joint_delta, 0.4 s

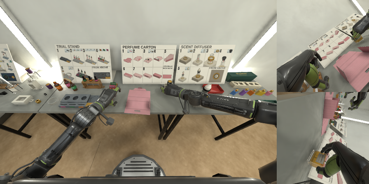R joints 77 60 -105 104 -16 -14 27, 581 -223 49, 86 -13 -49, 15 99 0, 47, tips 15 17 124, 24 79 125, 7 78 125, -10 41 58, -21 40 53. L joints 4 37 -24 131 8 -40 29, 468 123 94, 60 -27 -75, -69 31 -66, 38, tips 15 -11 114, 15 -83 115, 6 -43 75, -10 -40 66, -21 -39 60. Torso joints 329. Base. Camera 101 -1 537, 68 0 -74, 0 -100 0

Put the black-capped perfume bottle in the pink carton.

R650493399560658443532486t501514498i500493500m500493499r499501498l500501499 L498499500498498504500501t500500500m500499500r500499500l500500500 T502 B500500500
